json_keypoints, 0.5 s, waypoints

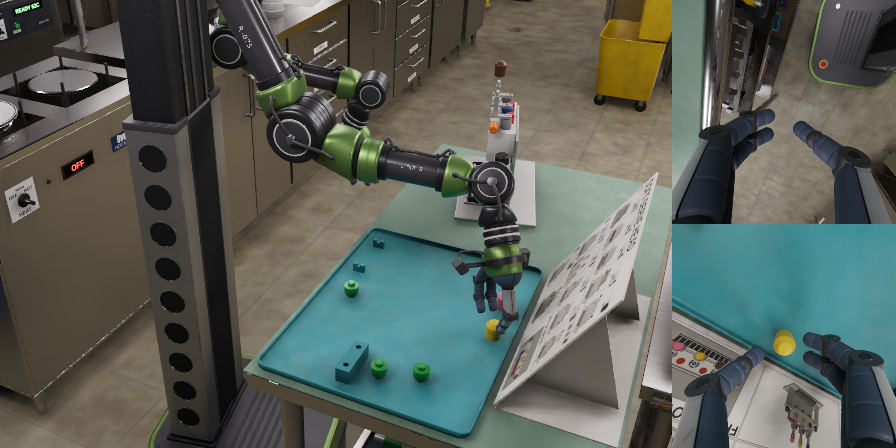R 608 -312 955, -1 3 -100, -47 88 4, 42, tips 0 -30 145, 12 29 146, -12 29 147. L 249 227 910, 19 1 -98, -98 -4 -19, 20, tips 0 19 145, 12 -18 147, -12 -18 147. Base. Camera 594 -1400 1772, -21 83 -51, 97 24 0
{"right": {"points": [609.9, -315.7, 1075.3, 622.7, -338.8, 954.3, 594.0, -284.4, 956.5], "thumb": [0.0, -30.0, 145.4], "index": [11.5, 28.8, 146.3], "middle": [-11.5, 28.6, 146.6]}, "left": {"points": [226.2, 225.6, 1028.1, 229.7, 226.0, 906.5, 269.2, 227.6, 914.3], "thumb": [0.0, 19.0, 145.3], "index": [11.5, -18.4, 147.0], "middle": [-11.5, -18.4, 147.0]}, "base": [0.0, 0.0, 0.000]}

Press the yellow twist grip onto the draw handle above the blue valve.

{"right": {"points": [615.1, -312.4, 1046.4, 626.8, -336.0, 925.3, 598.0, -281.3, 927.6], "thumb": [0.0, -30.5, 145.2], "index": [11.5, 29.1, 146.4], "middle": [-11.5, 28.9, 146.6]}, "left": {"points": [226.3, 225.7, 1028.1, 229.5, 226.2, 906.4, 269.5, 227.8, 914.3], "thumb": [0.0, 19.2, 145.3], "index": [11.5, -18.3, 147.0], "middle": [-11.5, -18.3, 147.0]}, "base": [0.0, -0.1, 0.000]}
